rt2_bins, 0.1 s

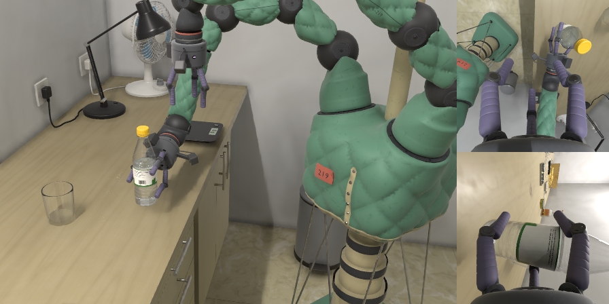R 618 -254 113, 74 62 -26, -15 53 84, 81. L 508 -212 334, 0 0 -100, 96 -27 0, 74. Camera 1110 799 773, -52 -73 -44, -82 57 2

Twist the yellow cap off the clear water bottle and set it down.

0 112 121 126 128 128 124 84 126 117 124 127 128 96 77
